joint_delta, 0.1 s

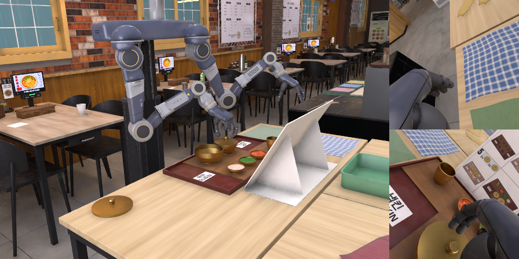R joints -56 8 -7 107 -23 -83 39, 315 112 94, 2 4 -100, 93 38 4, 51, tips 15 14 124, 23 79 125, 6 80 125, -10 40 66, -21 39 60. L joints 67 35 -15 93 27 -92 -22, 408 551 183, 0 0 -100, -94 -35 0, 96, tips 15 12 123, 21 -106 124, 4 -106 125, -13 -107 122, -28 -104 102. Torso joints 634. Base. Camera 1167 -1057 547, -64 72 -28, 75 66 -4

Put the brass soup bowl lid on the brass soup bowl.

R516507509549509448464499t500500500i500500500m500500500r500500500l500500500 L500500500501500500500500 B500500500
